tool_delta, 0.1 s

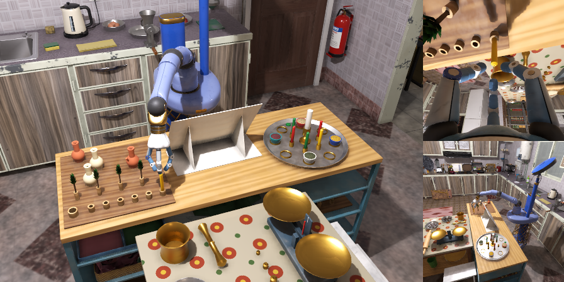R -203 1030 1218, 2 93 -37, 90 -18 -40, 31, tips 0 -23 146, 21 12 147, -21 12 147. Base. Camera 1176, 0 59 81, 100 0 0

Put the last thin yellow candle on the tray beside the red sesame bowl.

R504499511500500500499t500501500i500500499m500500500 B500500500
